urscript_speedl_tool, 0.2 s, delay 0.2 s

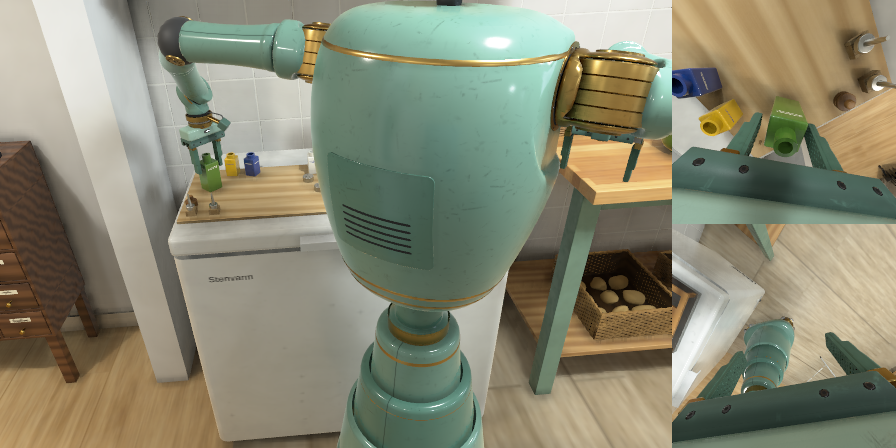R 518 474 953, 0 100 0, 81 0 -58, 110. L -381 593 1298, 0 100 0, -67 0 -74, 60. Base. Camera 673, -2 52 85, 100 4 0

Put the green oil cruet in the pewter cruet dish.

speedl(in_tool([0.000, 0.000, 0.000, 0.00, 0.00, 0.00]), a=5) # right
rq_move(0) # right
speedl(in_tool([0.000, 0.001, 0.003, 0.00, 0.00, 0.00]), a=5) # left
rq_move(117) # left
set_base([0.000, 0.000, 0.00])
